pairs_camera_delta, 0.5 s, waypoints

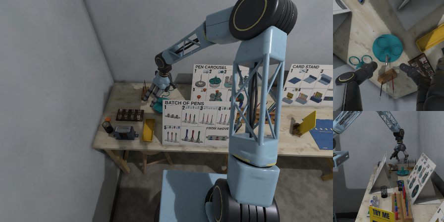R -30 -121 1003, -9 52 85, -68 59 -43, 59, tips 0 -42 176, 30 125 157, 0 41 177, -30 125 157. Camera 898, 0 -59 -81

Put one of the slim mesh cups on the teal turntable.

position x=-81 y=+9 z=-67 rotation rx=-0.2 ry=-6.1 rz=-8.2 grip=+2 thumb thumb_x=+0 thumb_y=-2 thumb_z=+0 index index_x=+0 index_y=-1 index_z=+1 middle middle_x=+0 middle_y=+1 middle_z=+0 ring ring_x=+0 ring_y=-1 ring_z=+1
